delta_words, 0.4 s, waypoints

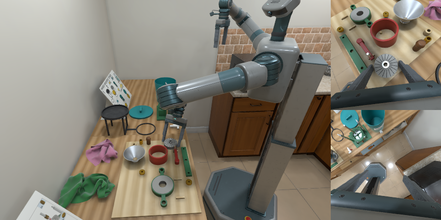R 392 256 1365, 0 100 0, 63 0 78, 128. L 27 744 863, -23 87 -44, -88 0 47, 95. Base. Camera 771, -1 51 86, 100 1 0

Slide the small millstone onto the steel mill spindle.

R right 0 L right 0 tipaway 0 close 40 B500500500
